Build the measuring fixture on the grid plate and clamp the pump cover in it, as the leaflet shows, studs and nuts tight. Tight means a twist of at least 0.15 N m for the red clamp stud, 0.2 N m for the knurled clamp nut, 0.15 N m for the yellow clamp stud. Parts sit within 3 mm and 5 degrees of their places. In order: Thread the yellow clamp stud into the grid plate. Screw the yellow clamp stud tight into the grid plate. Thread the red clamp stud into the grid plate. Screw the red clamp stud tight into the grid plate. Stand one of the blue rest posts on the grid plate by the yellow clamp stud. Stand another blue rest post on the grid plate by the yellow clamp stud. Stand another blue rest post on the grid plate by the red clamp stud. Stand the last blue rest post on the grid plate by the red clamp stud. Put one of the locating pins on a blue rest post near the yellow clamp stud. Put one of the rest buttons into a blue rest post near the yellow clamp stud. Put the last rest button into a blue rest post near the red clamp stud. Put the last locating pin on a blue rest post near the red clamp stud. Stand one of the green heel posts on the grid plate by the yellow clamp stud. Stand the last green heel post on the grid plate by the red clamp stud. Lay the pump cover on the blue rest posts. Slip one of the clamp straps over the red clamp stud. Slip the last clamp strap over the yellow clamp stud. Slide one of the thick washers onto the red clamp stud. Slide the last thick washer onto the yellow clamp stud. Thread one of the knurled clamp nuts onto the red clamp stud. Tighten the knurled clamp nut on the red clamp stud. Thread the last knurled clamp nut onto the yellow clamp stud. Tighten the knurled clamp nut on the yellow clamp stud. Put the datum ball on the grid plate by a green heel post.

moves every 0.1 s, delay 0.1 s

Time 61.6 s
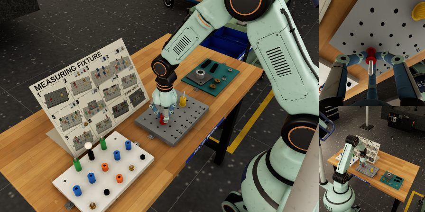C543 R503681428500600500592500461019t500480646i514508646m487509646e549551398

hold
R500500500500500500500
hold
R499500499
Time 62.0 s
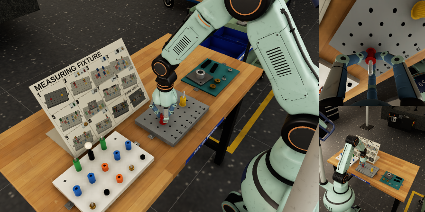C543 R503681428500600500592500460018t500479646i513508645m486508646e549551398

hold
R500500500500500500500
hold
hold
hold
